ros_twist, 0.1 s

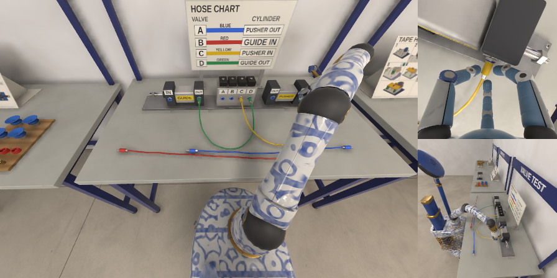R 597 -334 70, 35 1 -94, -9 -99 -4, 26, tips 0 -22 147, 18 11 146, -18 10 146. Base. Head 0 53. Camera 15 151 505, 61 0 -79, 0 -100 0

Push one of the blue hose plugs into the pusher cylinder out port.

twist: {linear: {x: -0.069, y: -0.010, z: 0.116}, angular: {x: 0.00, y: 0.00, z: -0.17}}
gripper: {position: 0.035}
thumb: {thumb_x: 0.000, thumb_y: -0.033, thumb_z: -0.012}
index: {index_x: 0.018, index_y: 0.020, index_z: -0.006}
middle: {middle_x: -0.019, middle_y: 0.016, middle_z: -0.006}
cmd_vel: {linear: {x: 0.000, y: 0.000}, angular: {z: 0.00}}
head: {pan: 0.00, tilt: 0.00}
